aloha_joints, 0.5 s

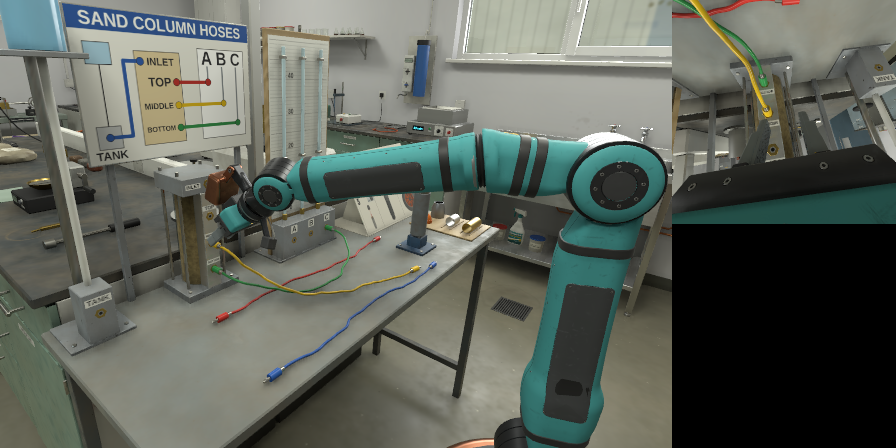R joints -20 -4 106 -17 31 22, 747 214 1006, 73 11 -67, -15 99 0, 40. Base. Camera 26 725 1371, 57 -74 -36, -78 -62 4
[-0.349, -0.061, 1.856, -0.293, 0.541, 0.386, 0.37, 0.000, 0.000, 0.000]

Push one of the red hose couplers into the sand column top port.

[-0.329, -0.058, 1.796, 0.159, 0.700, -0.238, 0.37, 0.000, 0.000, 0.000]
